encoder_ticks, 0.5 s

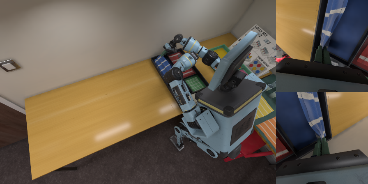R joints 124 -3 -77 22 -75 75 -148, 729 7 914, 14 54 -83, 13 82 56, 3. L joints 142 0 -107 86 -83 107 70, 506 47 915, 14 54 -83, -13 -82 -56, 3. Torso joints 318. Base. Camera 90 748 1943, 37 -28 -89, -54 -84 4
3457,2015,1173,2299,1196,2896,364,3,3665,2051,834,3021,1104,3266,2841,3,318,0,0,2048

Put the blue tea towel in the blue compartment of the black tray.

3444,2056,1174,2368,1195,2880,386,3,3681,2029,807,3011,1126,3246,2843,2,315,0,0,2048
